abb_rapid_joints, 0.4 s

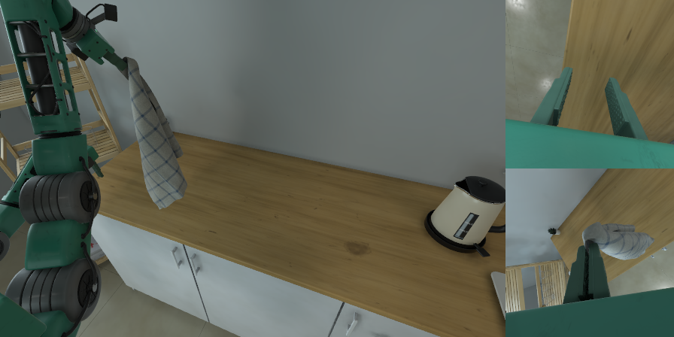R joints -28 87 26 41 93 156 158, 594 -4 1439, 64 -1 -77, -41 -85 -33, 2. L joints 6 4 87 27 122 146 26, 545 290 991, 10 0 -100, 100 0 10, 48. Torso joints 232. Base. Camera 69 -570 1655, 72 29 -63, 36 -93 -3
T_ROB_R: MoveAbsJ [-28.0,87.1,25.9,40.6,93.0,155.9,158.2], vmax, fine, tool0;
T_ROB_R: g_MoveTo 2.4;
T_ROB_L: MoveAbsJ [5.8,3.8,86.6,27.0,121.7,146.1,25.8], vmax, fine, tool0;
T_ROB_L: g_MoveTo 48.4;
Set_torso [231.6];
Set_base [0.0,0.0,0.0];

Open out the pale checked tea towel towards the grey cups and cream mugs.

T_ROB_R: g_MoveTo 0.0;
Set_base [0.0,-0.3,0.0];
